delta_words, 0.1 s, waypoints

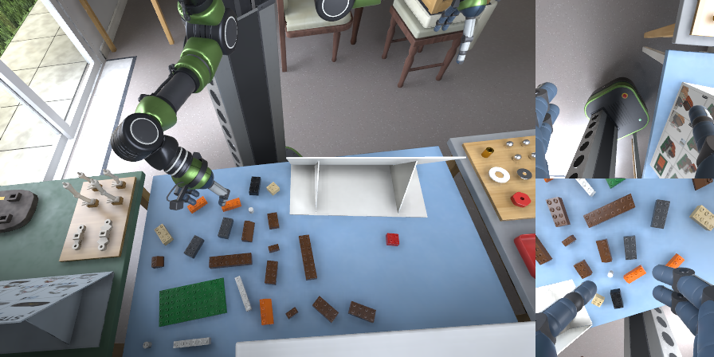R -211 613 313, 0 100 -1, -98 0 22, 55, tips 0 -37 145, 12 35 146, -12 35 146. L 463 552 744, 0 100 -1, 4 -1 -100, 126, tips 0 75 145, 12 -74 147, -12 -74 147. Base. Camera 863, -9 86 51, 99 10 0

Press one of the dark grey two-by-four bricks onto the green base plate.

R down 2 near 5 tipaway 0 close 1t500500500i500500500m500500500 L near 5 tipaway 0
